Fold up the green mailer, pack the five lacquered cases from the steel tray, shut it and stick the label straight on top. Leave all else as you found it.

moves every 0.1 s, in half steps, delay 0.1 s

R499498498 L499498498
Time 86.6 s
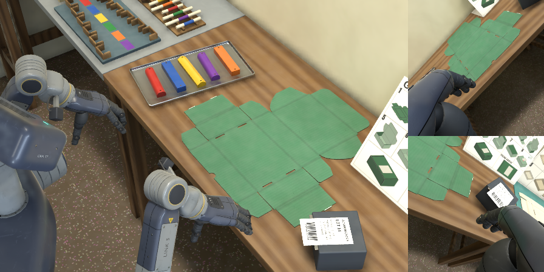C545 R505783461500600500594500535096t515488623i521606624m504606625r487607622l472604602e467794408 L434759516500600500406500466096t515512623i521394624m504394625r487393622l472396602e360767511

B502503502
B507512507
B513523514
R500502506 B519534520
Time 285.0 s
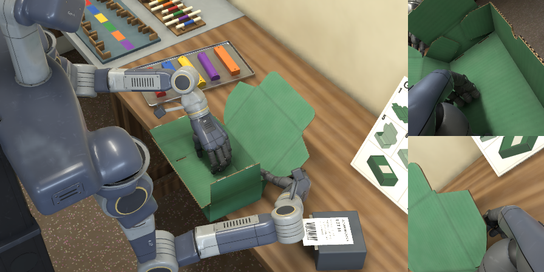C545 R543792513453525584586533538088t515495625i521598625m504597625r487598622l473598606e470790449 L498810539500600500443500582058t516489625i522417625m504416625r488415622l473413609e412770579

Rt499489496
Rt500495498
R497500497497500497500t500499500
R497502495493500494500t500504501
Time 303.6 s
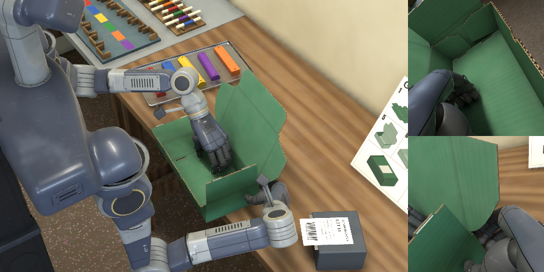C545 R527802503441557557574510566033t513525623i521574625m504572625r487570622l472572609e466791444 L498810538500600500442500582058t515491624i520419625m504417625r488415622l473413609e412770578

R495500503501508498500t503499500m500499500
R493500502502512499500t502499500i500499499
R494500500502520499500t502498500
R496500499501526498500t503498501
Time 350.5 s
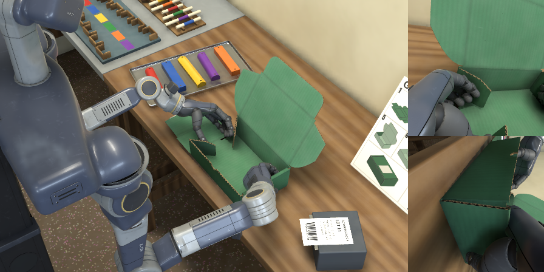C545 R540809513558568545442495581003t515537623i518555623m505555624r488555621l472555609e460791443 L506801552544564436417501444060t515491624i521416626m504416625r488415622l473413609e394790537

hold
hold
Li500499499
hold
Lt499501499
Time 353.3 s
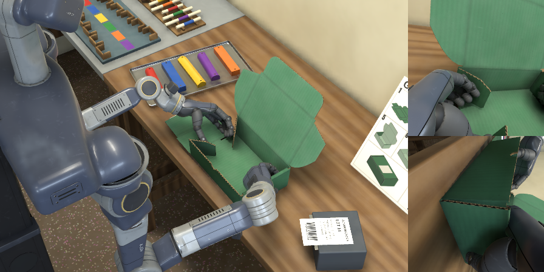C545 R540809513558568545442495581003t515537623i518555623m505555624r488555621l472555609e460791443 L506801552544564436417501444060t515490624i522416625m504416625r488415622l473413609e394790537

hold
Lt501501500
hold
Li499499500
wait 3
Lt501501501i500500501
hold
hold
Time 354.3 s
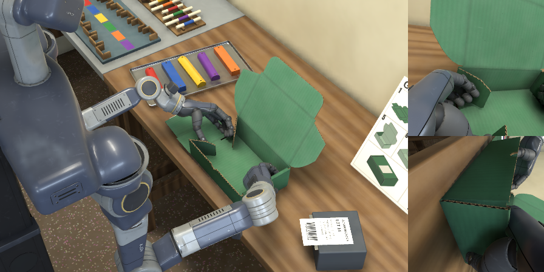C545 R540809513558568545442495581003t515537623i518555623m505555624r488555621l472555609e460791443 L506801552544564436417501444060t515490624i521415625m504416625r488415622l473413609e394790537

Lt500501500
hold
hold
hold
hold
hold
Li501499499
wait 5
Lt500501499
hold
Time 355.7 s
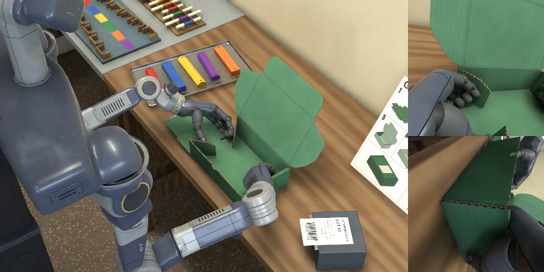C545 R540809513558568545442495581003t515537623i518555623m505555624r488555621l472555609e460791443 L506801552544564436417501444060t515491625i521416625m504416625r488415622l473413609e394790537

hold
hold
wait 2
Lt500501501
Li500499501
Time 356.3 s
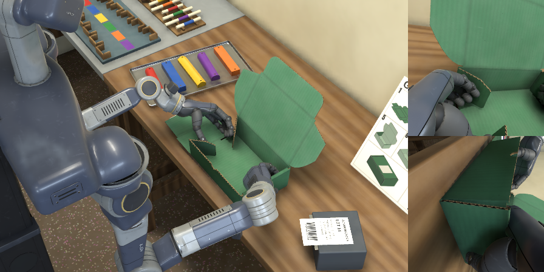C545 R540809513558568545442495581003t515537623i518555623m505555624r488555621l472555609e460791443 L506801552544564436417501444060t515491624i521416625m504416625r488415622l473413609e394790537

hold
hold
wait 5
Li499500499
hold
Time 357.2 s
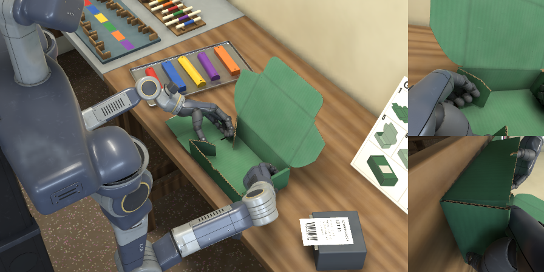C545 R540809513558568545442495581003t515537623i518555623m505555624r488555621l472555609e460791443 L506801552544564436417501444060t515491625i521416626m504416625r488415622l473413609e394790537

hold
hold
hold
Lt500501499
Li501499500
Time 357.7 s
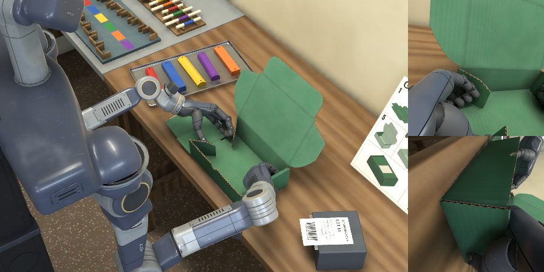C545 R540809513558568545442495581003t515537623i518555623m505555624r488555621l472555609e460791443 L506801552544564436417501444060t515491625i520416625m504416625r488415622l473413609e394790537

hold
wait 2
Li500499500
Lt500500501
Li500498501
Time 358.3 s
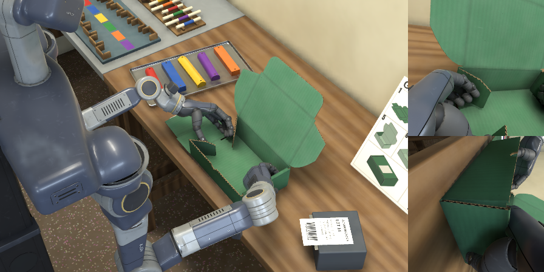C545 R540809513558568545442495581003t515537623i518555623m505555624r488555621l472555609e460791443 L506801552544564436417501444060t515491624i521416625m504416625r488415622l473413609e394790537

hold
Lt501500500
hold
hold
hold
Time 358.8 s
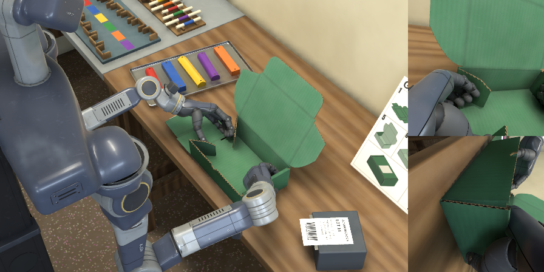C545 R540809513558568545442495581003t515537623i518555623m505555624r488555621l472555609e460791443 L506801552544564436417501444060t515490624i521415626m504416625r488415622l473413609e394790537

Li500500499
hold
hold
Lt500501500
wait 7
Li500499500
Li500499501
hold
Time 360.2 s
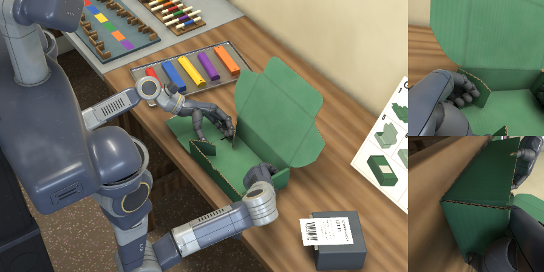C545 R540809513558568545442495581003t515537623i518555623m505555624r488555621l472555609e460791443 L506801552544564436417501444060t515491624i521416625m504416625r488415622l473413609e394790537

hold
hold
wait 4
Li501500499
hold
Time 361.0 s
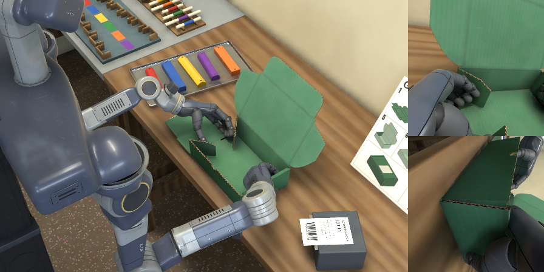C545 R540809513558568545442495581003t515537623i518555623m505555624r488555621l472555609e460791443 L506801552544564436417501444060t515491624i521415626m504416625r488415622l473413609e394790537

hold
hold
Li500499500
hold
Li499499500
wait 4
Li500499501
Lt500502500
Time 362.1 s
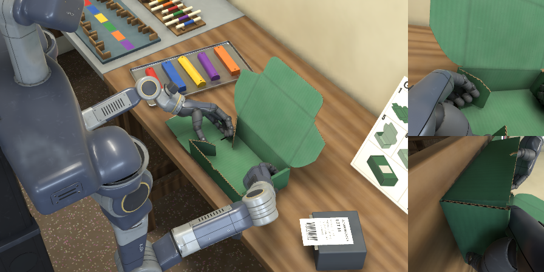C545 R540809513558568545442495581003t515537623i518555623m505555624r488555621l472555609e460791443 L506801552544564436417501444060t515491624i521416625m504416625r488415622l473413609e394790537

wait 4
Lt501501500
hold
hold
Li501499499
hold
hold
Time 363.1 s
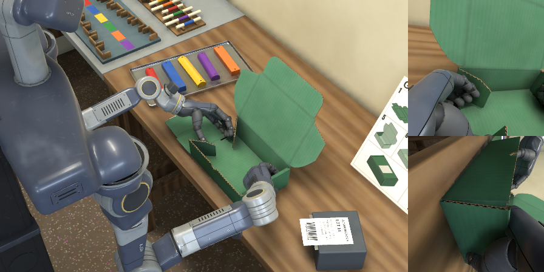C545 R540809513558568545442495581003t515537623i518555623m505555624r488555621l472555609e460791443 L506801552544564436417501444060t515491624i521416626m504416625r488415622l473413609e394790537

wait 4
Lt499500500
Li500499500
hold
L499500504e495498509
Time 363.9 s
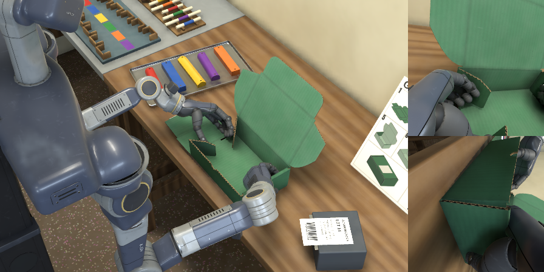C545 R540809513558568545442495581003t515537623i518555623m505555624r488555621l472555609e460791443 L506801552544564436417501444060t515491624i521416625m504416625r488415622l473413609e394790537

L493498510i499499501
L485498523
L479496529
L473494538t501500500
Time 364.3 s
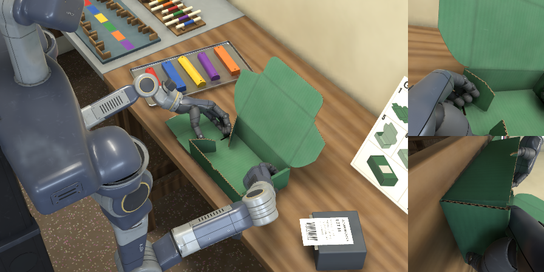C545 R540809513558568545442495581003t515537623i518555623m505555624r488555621l472555609e460791443 L504800556544564436417501444060t515491624i521415626m504416625r488415622l473413609e393790538

L469492543i500501500
L467492545
L465492544498498499500
L463490544497496497500e487498509
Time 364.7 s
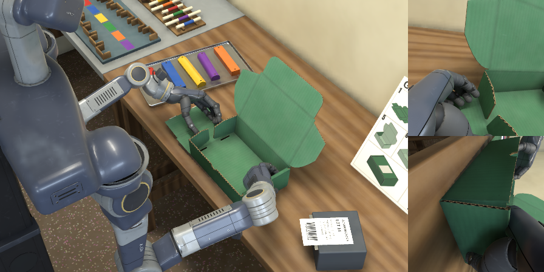C545 R540809513558568545442495581003t515537623i518555623m505555624r488555621l472555609e460791443 L497798565544563436417501444060t515491624i520416626m504416625r488415622l473413609e391789540

L463488542495496496500e485498508
L461488541494496498500t500492500i501507500m500505501r500505500l500508500
L461490541496494499500t500490500i501510500l500510500
L460496539495494496500t500495500i500505499m500505500r500505500l500505500
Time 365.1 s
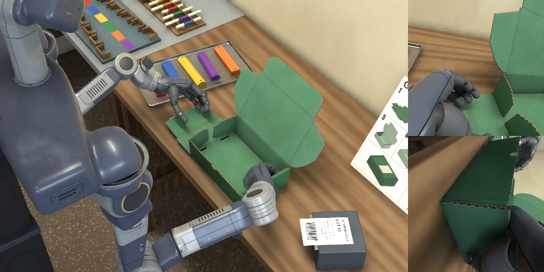C545 R540809513558568545442495581003t515537623i518555623m505555624r488555621l472555609e460791443 L489796575548560436419501441054t515487624i521419626m504418625r488418622l473418610e389789542

L456500538491494493500t500496500i500504500m500505500r500505500l500503500
L454504539488494490500i500504499m500502499r500505500
L452506538485492487500t501484497i500510498m500504499
R499522498506498500500 L456508531486492490500t500497500i500503500m500501500e511504482
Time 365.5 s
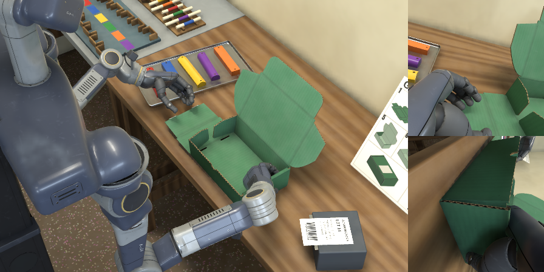C545 R540809513558568545442495582003t515537623i518555623m505555624r488555621l472555609e460791443 L479796584554552434423501437042t515482624i521426625m504423625r488424622l473423610e388789540

R499522498508498500500 L466508517491492493500t501485497i500506499m500506499e519506476
R499522498510500501500 L480510505499494498500t499507501i500495501m500501501e520506474
R499522498510500503500 L485510500505494504500e519506476
R499522498512500503500 L492508498505496505500e514504481
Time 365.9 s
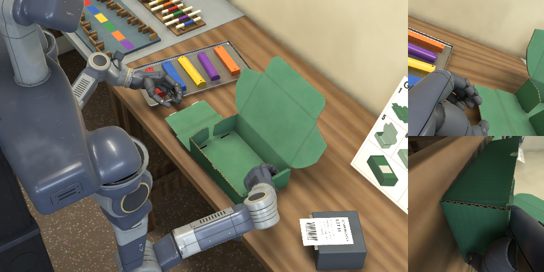C545 R540809513556568547442492581003t515537623i518555623m505555624r488555621l472555609e460791443 L473797587560546435426501433026t516471623i521431624m504427624r488425622l473423610e391790535

R499522498512500501500 Lm500499500
R499522498510498501500
R499522498510498503500
R498522499508500500500
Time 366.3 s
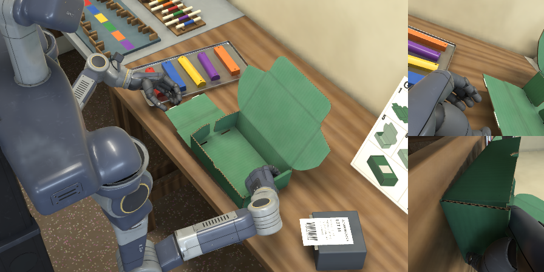C545 R540809512554567551443485581003t515537623i518555623m505555624r488555621l472555609e460791444 L472798587560549437427501431039t515480624i521426625m504426625r488425622l473423610e393791532

R496522501507500498500
hold
R496522501
hold
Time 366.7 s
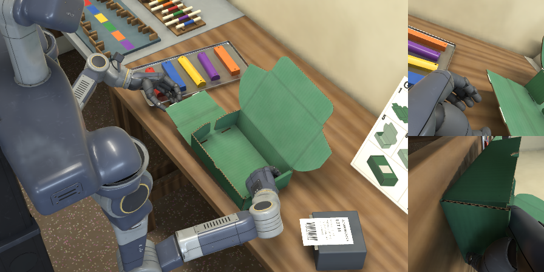C545 R540809512552567553443481580003t515537623i518555623m505555624r488555621l472555609e460791444 L472798587560549437427501431040t515480624i521426625m504426625r488425622l473423610e393791532

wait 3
L500500500
hold
hold
L504498495
L507498490
L511498482
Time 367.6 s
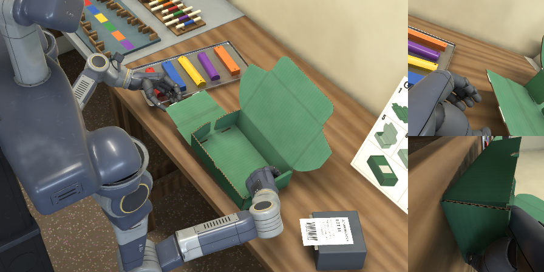C545 R540809512552567553443481580003t515537623i518555623m505555624r488555621l472555609e460791444 L472798587560549437427501431040t515480624i521426625m504426625r488425622l473423610e393791532

L516498480
L519496476
L520494472502500501500
R496522501501500496500 L522494473506500500500
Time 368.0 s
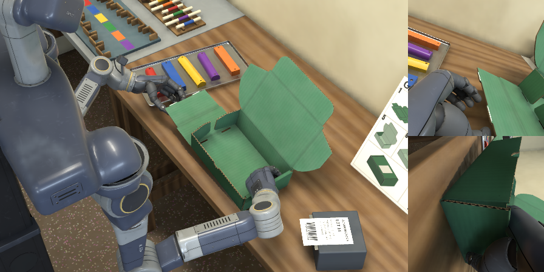C545 R540809512552567553443481580003t515537623i518555623m505555624r488555621l472555609e460791444 L476797582560549437427501431040t515480624i521426625m504426625r488425622l473423610e396791528

R495522503498500493500 L525492476511500499500
R495522503496500491500 L527490478513502497500
R495522503496500493500 L527490478516502496500
R493522502494500492500 L529492479514500494500
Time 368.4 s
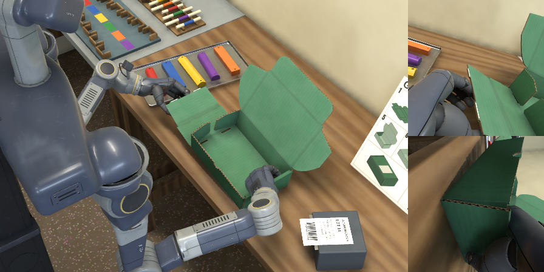C545 R540809512554567551443485581003t515537623i518555624m505555624r488555621l473555609e460791444 L481796577560554441427508432040t515480624i521426625m504426625r488425622l473423610e400791522

R493522502494500490500 L529494479513502491500
R493522502494500490500 L528496481511502491500
R493522504492500492500 L530496481513502491500
R493520504492500492500 L530496483517502490500
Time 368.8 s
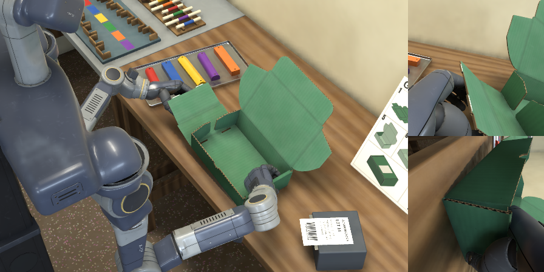C545 R540809512557567547442492581003t515537623i517555623m505555624r488554621l473555609e460791443 L487795573564555446427519434040t515480624i521426625m504425625r488425622l473423610e403790517

R493520504492500492500 L529498485519500491500
R493520504491500493500 L531500486519500491500
R493520502491500495500 L532502482519502491500
L532502482519502491500
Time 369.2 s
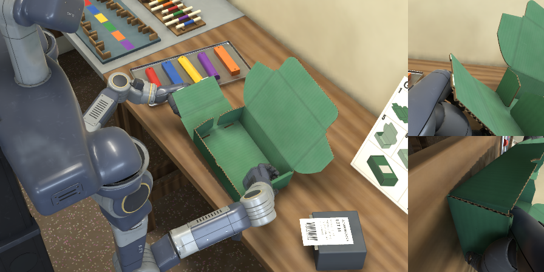C545 R540809513561566544442499581003t516537623i517556624m505554624r488551620l473555609e459791442 L494794569567557453429533438040t515480624i521426625m504425625r488425622l473423610e405790512

R495520503494500498500 L532502482519502491500
L532502482517502490500
R496520501494500500500 L532504484517502492500
L529502487516500494500
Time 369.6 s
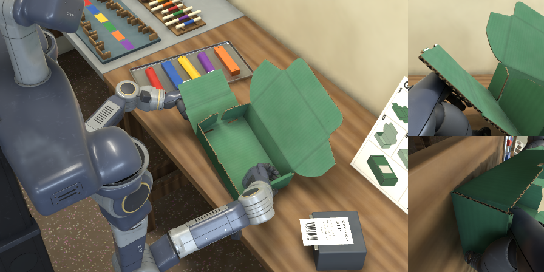C545 R540809513562565543442501581003t517538623i517557624m505554624r488551619l473555609e459791442 L501795566571558460431546444040t515480624i521426625m504425625r488425622l473423610e406789509

L526502489514500494500
Rt502535481i503482492l500499500 L519502491510500494500
L514500494507500498500i501500501
hold
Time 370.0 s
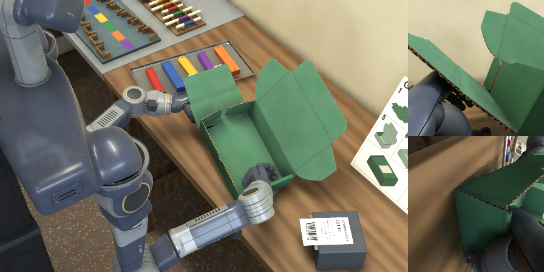C545 R540809513562565543442502581003t518538623i517557624m505554624r488551619l473554609e459791442 L505795564573558465433553449040t515480624i521426625m504425625r488425622l473423610e405789509

hold
hold
L496500501498500499500
L488498505495500503500i500500499
L481498509490500506500
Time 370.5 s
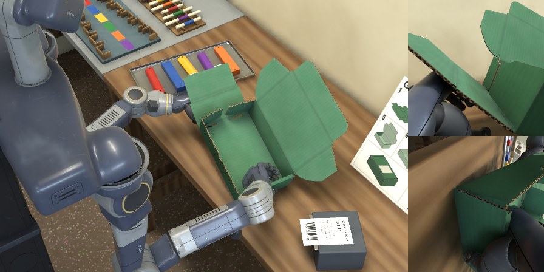C545 R540809513562565543442501581003t519538623i519558624m505553624r488551619l473554609e459791442 L506795564573559465433554449040t515481624i521425626m504425625r488425622l473423610e405789509

Rt499535481i501480492m500493497l500501500 L476498512488500507500
L471496515486498506500
L468498516483498508500
Rt500536480i494482492l500499500 L469498514483500508500
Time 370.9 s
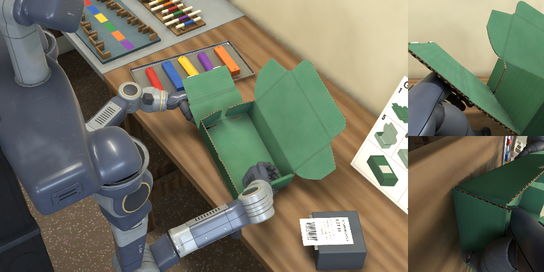C545 R540809513562565543442501582003t519538623i524559625m505553623r488551619l473554609e459791442 L502795566571558461431547445040t515481624i521426625m504425625r488425622l473423610e405789510

L469498514483500508500
L470498512483498510500
L469498514483498510500
Rt502534481i499480491m500492495l500501500 L468498516481500509500
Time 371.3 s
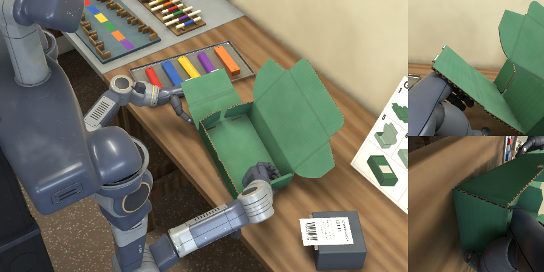C545 R540809513563565543442502582003t519538623i521559625m505553624r488551619l473554609e459791442 L495794569568557454429535439040t515481624i521426625m504425625r488425622l473423610e405790512

L468502516481500509500
L470504517485498510500
L473504515487498511500
Rt502535481m501493497l500499500 L475502514489500509500
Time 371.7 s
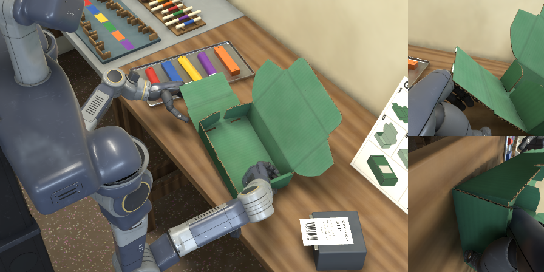C545 R540809513563566542442502582003t518538623i522559625m504553623r488551619l473554609e459791442 L488795572564555446428521434040t515481624i521425625m504425625r488425622l473423610e403790516

L478502512492500506500
L484502512495500505500
L490504507497500503500
L495502503
